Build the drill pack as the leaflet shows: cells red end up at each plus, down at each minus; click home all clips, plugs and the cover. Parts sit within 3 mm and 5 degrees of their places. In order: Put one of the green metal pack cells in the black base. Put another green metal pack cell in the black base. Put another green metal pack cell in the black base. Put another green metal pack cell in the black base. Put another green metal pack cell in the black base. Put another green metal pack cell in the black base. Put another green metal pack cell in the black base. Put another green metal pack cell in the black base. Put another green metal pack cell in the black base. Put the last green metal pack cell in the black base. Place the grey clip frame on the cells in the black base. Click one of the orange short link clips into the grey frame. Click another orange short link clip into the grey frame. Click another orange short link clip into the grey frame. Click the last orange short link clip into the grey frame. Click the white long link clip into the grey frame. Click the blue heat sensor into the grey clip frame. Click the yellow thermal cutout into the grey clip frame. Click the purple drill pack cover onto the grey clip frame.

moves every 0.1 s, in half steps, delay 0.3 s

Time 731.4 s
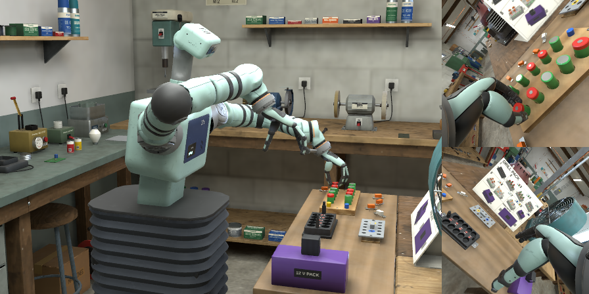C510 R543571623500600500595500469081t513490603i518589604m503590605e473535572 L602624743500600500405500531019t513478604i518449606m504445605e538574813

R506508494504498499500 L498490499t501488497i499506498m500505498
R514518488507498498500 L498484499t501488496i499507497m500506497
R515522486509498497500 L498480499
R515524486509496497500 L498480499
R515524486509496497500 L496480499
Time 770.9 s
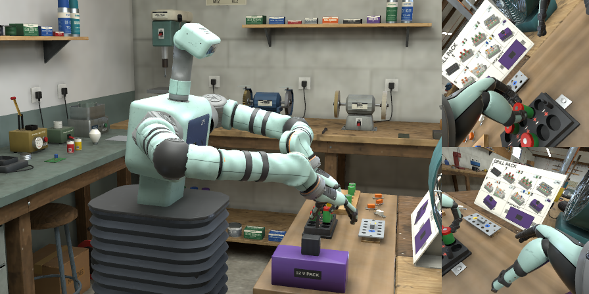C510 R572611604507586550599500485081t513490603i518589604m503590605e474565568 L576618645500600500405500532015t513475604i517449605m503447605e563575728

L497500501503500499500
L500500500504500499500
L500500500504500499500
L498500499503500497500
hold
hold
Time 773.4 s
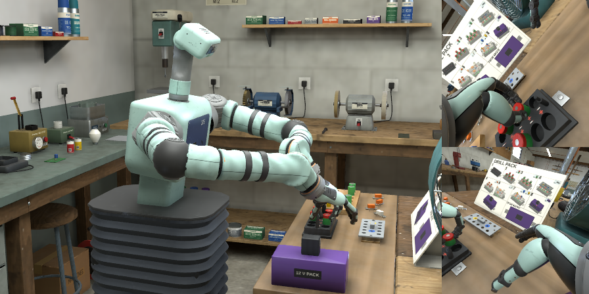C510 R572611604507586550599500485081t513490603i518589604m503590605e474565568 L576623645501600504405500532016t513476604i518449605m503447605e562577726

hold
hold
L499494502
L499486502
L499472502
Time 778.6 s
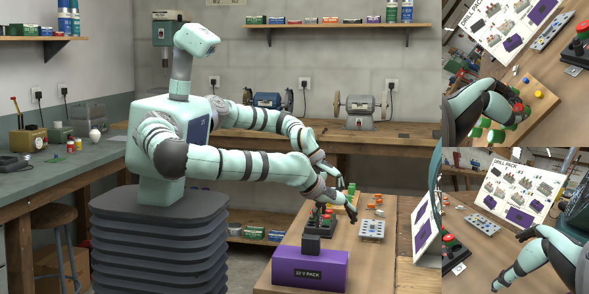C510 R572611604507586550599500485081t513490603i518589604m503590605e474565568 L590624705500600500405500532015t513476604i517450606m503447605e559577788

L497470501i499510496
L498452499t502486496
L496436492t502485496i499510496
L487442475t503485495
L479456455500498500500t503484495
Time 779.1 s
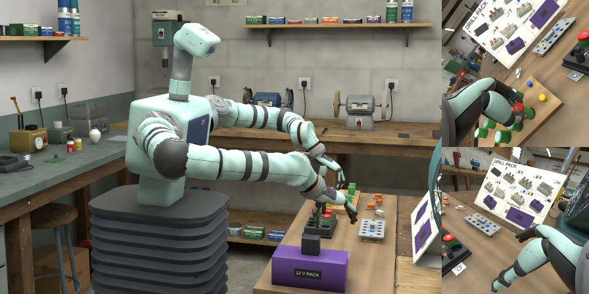C510 R572611604507586550599500485081t513490603i518589604m503590605e474565568 L590618705500600500405500531015t512476604i518450605m504447605e559574788

L472474436500492500500i499511496
L468488424502486501500t502483494m500505498
L467494422502484501500t502482494i498512495
L466494424500484500500
L465494426501484498500t503483494i498513495
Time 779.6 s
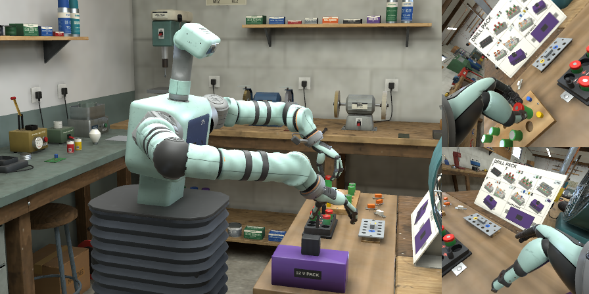C510 R572611604507586550599500485081t513490603i518589604m503590605e474565568 L585607693500600500404500527014t513475604i519450605m504447605e564567777

L465494426501484498500
L465496426500484500500
L467496426500484500500e487488403
L467496426503484499500e481490403
L465496426503484499500
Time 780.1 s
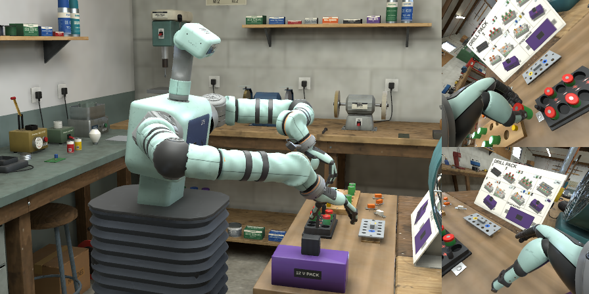C510 R572611604507586550599500485081t513490603i518589604m503590605e474565568 L577607671500600502401500512014t513475604i517450605m503447605e569562750

L467494426500484500500
L471494429498486499500
L476502446498492499500
L482512465
L491518482
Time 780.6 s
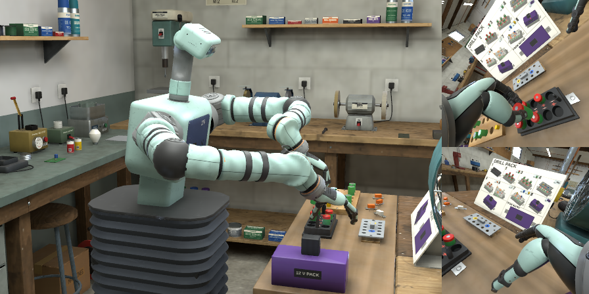C510 R572612604507586550599500485081t513490603i518589604m503590605e474565567 L568606650499600504400499496014t513475604i517450605m503447605e562557723

L495520496
L497522501
L499526502e499530497
L499526502e498532499
L497524503t501483495
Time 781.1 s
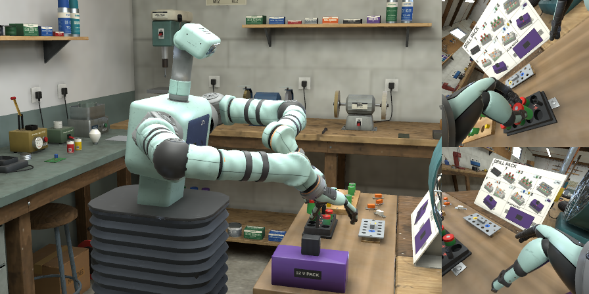C510 R572611604507586550599500485081t513490603i518589604m503590605e474565567 L565611642499600504400500493014t513475604i517450605m503447605e557559712

L497514503
hold
hold
hold
L499498504496500499500
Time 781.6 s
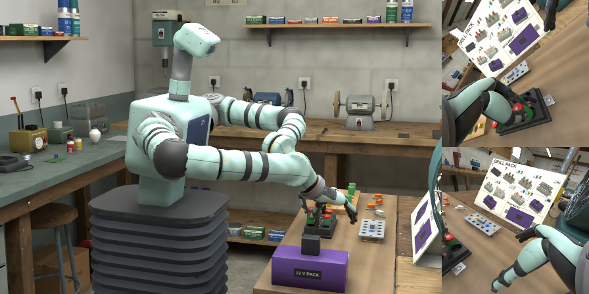C510 R572612604507586550599500485081t513490603i518589604m503590605e474565568 L565618642499600503400500494014t513475604i517450605m503447605e557565712

L499500504492500498500
L497500501493500496500
L497500501495500496500
L497498501496500499500
hold
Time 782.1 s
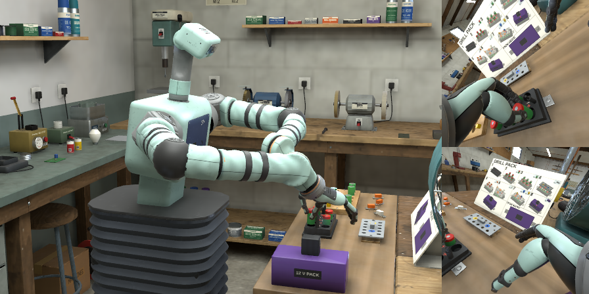C510 R572612604507586550599500485081t513490603i518589604m503590605e474565568 L565618642501600500400501494014t513475604i517450605m503447605e557565713

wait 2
L499498504
L499500502
L499504502
L497506503
L497508503
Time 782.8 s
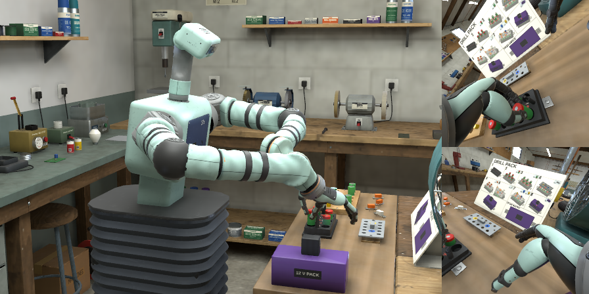C510 R572611604507586550599500485081t513490603i518589604m503590605e474565568 L565619642502600498400502494014t513475604i517450605m503447605e558566714

L499510502
L499510502
L497508503
hold
L499498504
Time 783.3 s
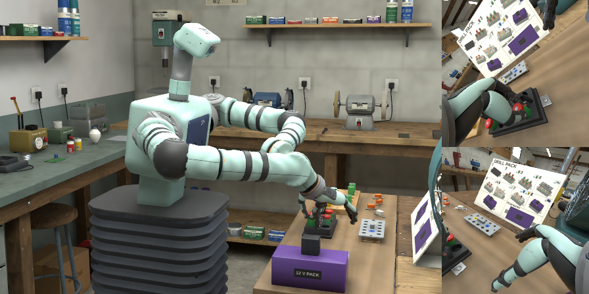C510 R572611604507586550599500485081t513490603i518589604m503590605e474565568 L565622641502600498400502494014t513475604i517450605m503447605e557568713

Lt502482494m500504499
hold
Lt501487495i500510496m500503499
Lt501496499i500504499m500501500
Lt500501500i500499500m500500499
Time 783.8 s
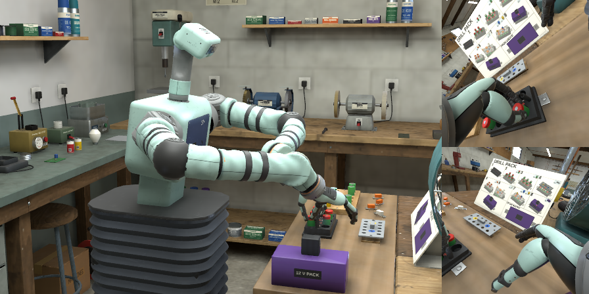C510 R572611604507586550599500485081t513490603i518589604m503590605e474565568 L565623642502600498400502494014t513475604i517450605m503447605e557569714

Lt500501500m500499500
Lt500501500i500498500m500498500
Lt500502500i500498500m500497500
Lt500503500i500497500m500497500
Lt500502500
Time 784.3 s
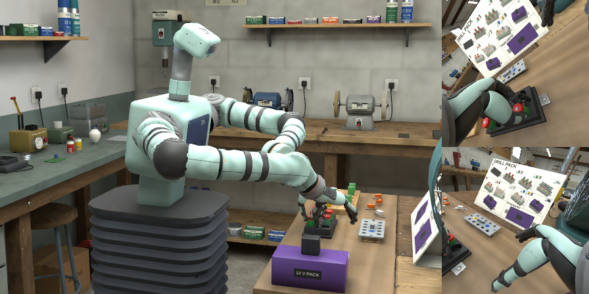C510 R572611604507586550599500485081t513490603i518589604m503590605e474565568 L565623642502600498400502494017t512477604i517449606m503446605e557569714

Lm501500500
Lt501500500i500497500m500501500
Lt501499500
L499490502m499500500
L499480502t500499500m500499500
L499464504i501500500
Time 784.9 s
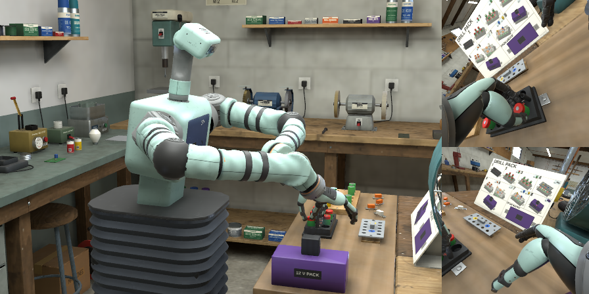C510 R572611604507586550599500485081t513490603i518589604m503590605e474565568 L565623642502600498400502494023t512479604i517445606m504443605e557569714

L497456503
L497470503
L499488504
hold
hold
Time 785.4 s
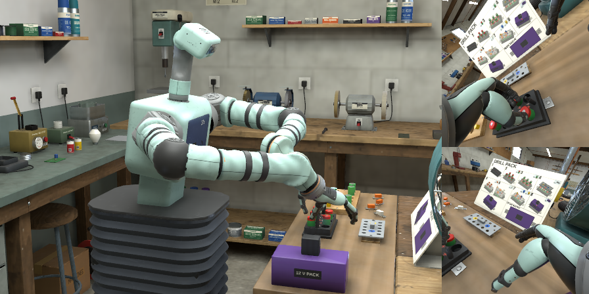C510 R572611604507586550599500485081t513490603i518589604m503590605e474565568 L565617642502600498400502494023t513479604i518443606m503443605e558565714

L509484524
L522472549t500501500i500499500
L534480570500504500500
L542494583500508500500i500498500m500499500e535514587
L545500588502510501500t500501500
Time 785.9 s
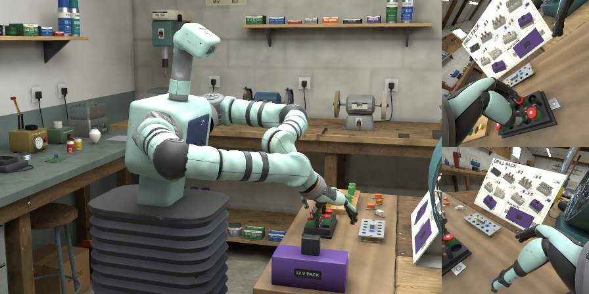C510 R572612604507586550599500485081t513490603i518589604m503590605e474565568 L567614645502600498400502494023t513479604i518443606m503443605e559563716

L542502590502512501500t500501500m500498500
L542500590502512501500m500499500
L543500588502510501500t500502500i500499500m500499500
L543502588502510501500m500499500
L542502590502510501500i500498500
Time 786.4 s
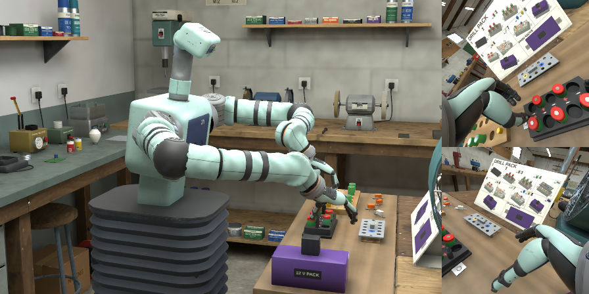C510 R572612604507586550599500485081t513490603i518589604m503590605e474565568 L578613668502600498400502503026t513480604i518441606m503441605e567564740

L543500588500510500500m500499500
L543500588500510500500t500501500m500499500
L543500588502510501500m500499500
L543500588502512501500t500502500i500499500m500498500
L543500588502512501500
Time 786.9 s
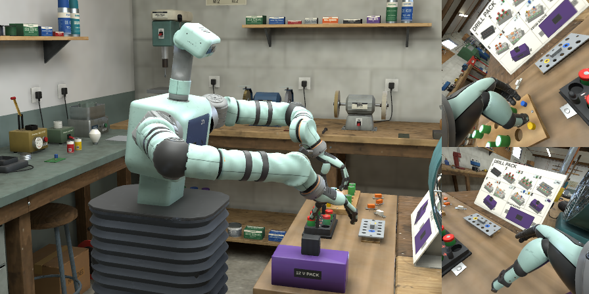C510 R572611604507586550599500485081t513490603i518589604m503590605e474565568 L591614692501600498401501513029t512481604i518439606m503440605e567567768

L543502588500510500500t500502500i500498500
L545502586500510500500
L545500586502510501500m500499500
L545500588502510501500t500501500
L542502585500510500500
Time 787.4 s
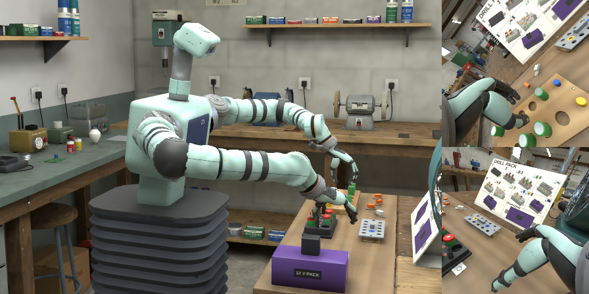C510 R572611604507586550599500485081t513490603i518589604m503590605e474565568 L603615716500600499403500524033t512483604i518438606m503438605e558566792

L533510568
L521520545500502500500
L511524525
L505522510
L501518504
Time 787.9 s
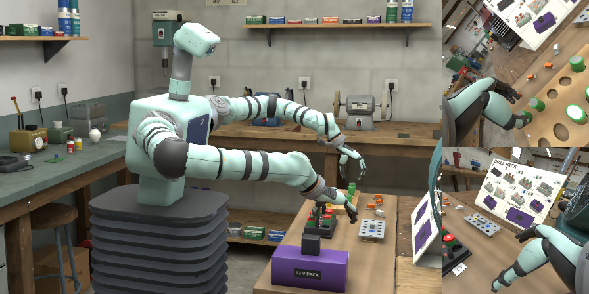C510 R572611604507586550599500485081t513490603i518589604m503590605e474565568 L614617737500600499405500531034t512484604i518437606m503437605e548563804

L497514501
L496510499
L498508499
L498504499
L497500501
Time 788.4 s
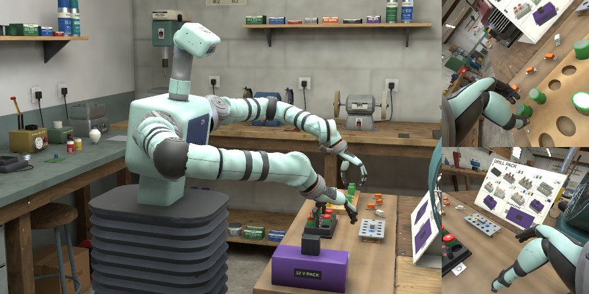C510 R572611604507586550599500485081t513490603i518589604m503590605e474565568 L615623739500600500405500531035t512484604i518437606m503437605e548565805

L497498501
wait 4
L497496497
hold
hold
L497498501
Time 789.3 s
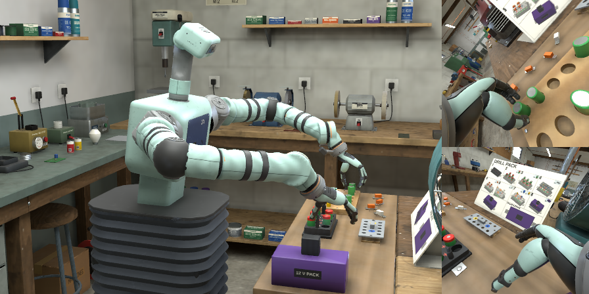C510 R572611604507586550599500485081t513490603i518589604m503590605e474565568 L615625739500600500405500531035t512484604i518437606m503437605e548566805

hold
Lt501499500i500502500
L499496502t501494499i499505499m500502499
Lt500498500i500503500m500502500
Lt500496500i500506500m500505500
Lt500497500
Lt500497500i500506500m500505500
Lt500497500i500506500m500505500
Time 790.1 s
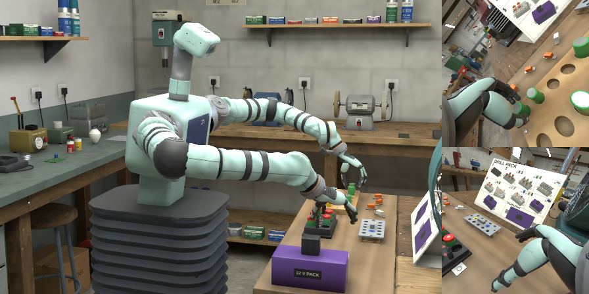C510 R572611604507586550599500485081t513490603i518589604m503590605e474565568 L615625739500600500405500531029t513481604i518441605m503438605e548566805

Lt500497500i500506499m500505500
Lt500497500i500506499m500505500
Lt500501500i500501500m500505500
Lm500501500
Lt500492498i499504498m500501499
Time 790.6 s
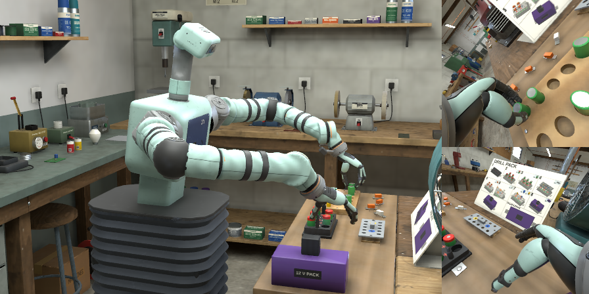C510 R572611604507586550599500485081t513490603i518589604m503590605e474565568 L615625739500600500405500531019t513478604i518448606m503445605e548566805

Lt501484496i499509497m500503498
Lt501486496i499508497
hold
L497492501t501488497i500509497m501505498
L497482501
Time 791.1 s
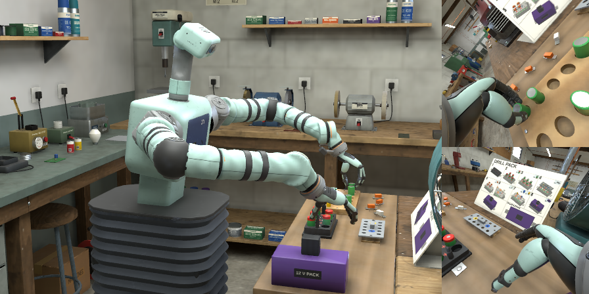C510 R572611604507586550599500485081t513490603i518589604m503590605e474565568 L615625739500600500405500531016t513477604i518450605m503447605e548566805

L497474501t501487497
L497474501t501486496
L498462499
L497442497i499509497m500506498
L490438484t501485496
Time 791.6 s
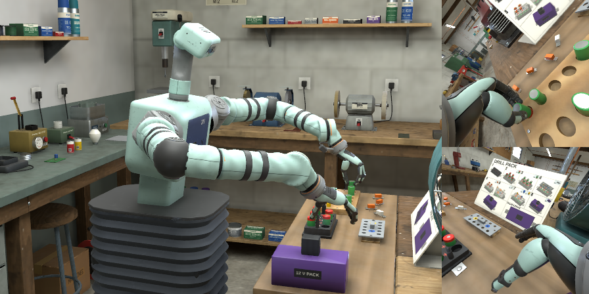C510 R572611604507586550599500485081t513490603i518589604m503590605e474565568 L615622739500600500405500531015t513476604i518451605m504447605e548565805

L482446465
L474464445t502484495i499510496
L467482428
L462494418t502483494i499511496m500507497
L462498416
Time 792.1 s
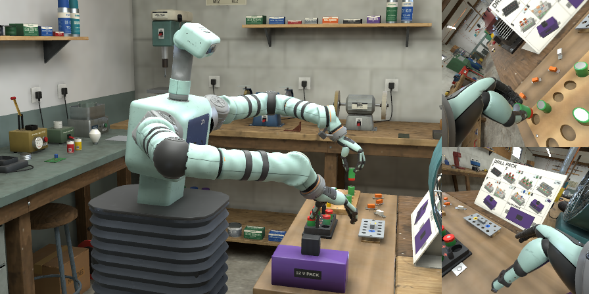C510 R572611604507586550599500485081t513490603i518589604m503590605e474565568 L613609735500600500405500531014t513476604i518451605m503447605e548560804

L462496418
L460494417
L460494417503500499500
L460494417
L462494418
